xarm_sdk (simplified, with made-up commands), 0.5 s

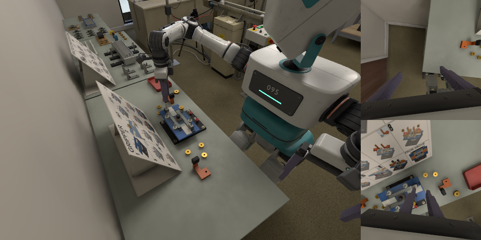R 432 -325 140, 0 0 -100, -57 -82 0, 34. L 346 293 207, 0 0 -100, 23 -97 0, 128. Base. Camera 684 266 651, -32 -60 -73, -85 52 -5
right.set_servo_cartesian([431.8, -325.2, 140.2, -180.0, -0.1, -34.5])
right.set_gripper_position(227)
left.set_servo_cartesian([345.8, 293.0, 207.0, -180.0, -0.1, 13.3])
left.set_gripper_position(850)
base.move(0.0, 0.0, 0.0)

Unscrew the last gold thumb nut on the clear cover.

right.set_servo_cartesian([394.0, -273.7, 123.9, -180.0, 0.2, -87.1])
left.set_servo_cartesian([345.9, 293.0, 207.1, -180.0, -0.2, 13.3])
base.move(-0.1, 0.0, 0.0)
